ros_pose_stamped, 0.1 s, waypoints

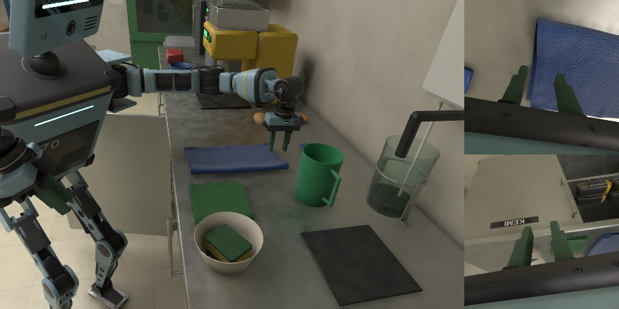R 424 -184 130, 29 37 -88, -78 62 0, 26. L 624 449 50, 0 -2 -100, -72 -69 2, 40. Camera 944 -434 568, -42 74 -52, 85 53 8
right_pose: {position: {x: 0.4235, y: -0.1842, z: 0.1304}, orientation: {x: -0.422, y: 0.874, z: 0.106, w: 0.215}}
right_gripper: {position: 0.0264}
left_pose: {position: {x: 0.6240, y: 0.4489, z: 0.0498}, orientation: {x: 0.919, y: -0.394, z: 0.005, w: 0.010}}
left_gripper: {position: 0.0396}

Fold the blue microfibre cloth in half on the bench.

right_pose: {position: {x: 0.4234, y: -0.1828, z: 0.1304}, orientation: {x: -0.421, y: 0.874, z: 0.106, w: 0.217}}
left_pose: {position: {x: 0.6234, y: 0.4487, z: 0.0506}, orientation: {x: 0.918, y: -0.396, z: 0.005, w: 0.008}}
